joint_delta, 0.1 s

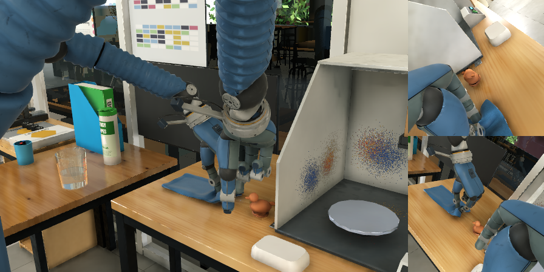R joints 151 35 6 125 -116 -6 74, 590 -292 176, -4 10 -99, 93 38 0, 42, tips 26 28 198, 27 121 200, 11 70 120, -19 65 106. L joints 100 -4 34 47 -1 -40 -79, 823 -68 32, 10 6 -99, -12 99 5, 0, tips 27 -61 197, 30 -89 199, 11 -70 106, -19 -66 94. Torso joints 307. Camera -74 -804 585, 71 64 -31, 66 -75 -3

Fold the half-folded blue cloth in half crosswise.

R500501500501500499500500t500500500i500500500m500499500r500500500 L524518501526500496499500t503474491i504524490m500499496r500499497
